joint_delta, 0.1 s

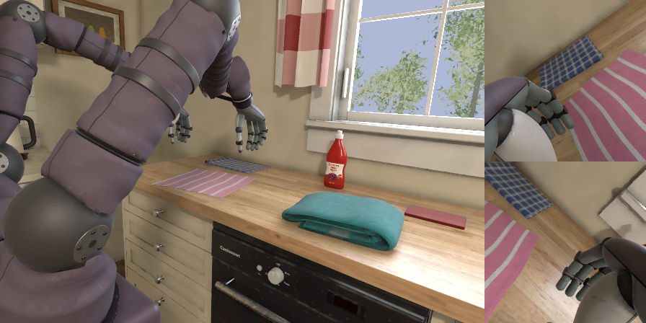R joints -14 33 21 92 -61 44 55, 671 22 174, 0 0 -100, 99 16 0, 42, tips 15 13 139, 21 70 140, 4 70 141, -12 71 136, -27 74 121. L joints -3 14 -2 103 -43 32 34, 637 322 166, 0 0 -100, -99 -14 0, 42, tips 15 -13 139, 21 -70 140, 4 -70 141, -12 -71 136, -27 -74 121. Torso joints 506. Camera -65 -566 326, 76 62 -21, 64 -77 4

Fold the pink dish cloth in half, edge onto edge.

R481588500413484497484501t500499500i500500500m500500500r500500500l500500500 L502545475475472475536501t500501500i500500500m500500500r500500500l500500500
